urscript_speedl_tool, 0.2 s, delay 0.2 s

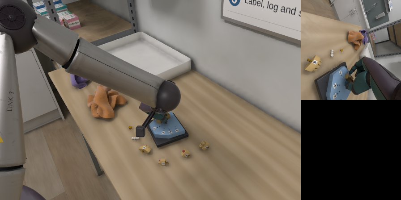R -35 556 625, 31 89 33, -72 0 69, 13, tips 15 27 124, 15 67 125, 7 43 74, -10 40 66, -22 40 59. Camera 604, -7 60 79, 99 12 0

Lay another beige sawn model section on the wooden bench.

speedl(in_tool([0.000, 0.000, 0.000, 0.00, 0.00, 0.00]), a=5)
rq_move(245)
set_thumb([0.000, 0.006, 0.000])
set_index([0.003, -0.014, 0.001])
set_middle([0.000, 0.000, 0.000])
set_ring([0.000, 0.000, 0.000])
set_little([0.000, 0.000, 0.000])
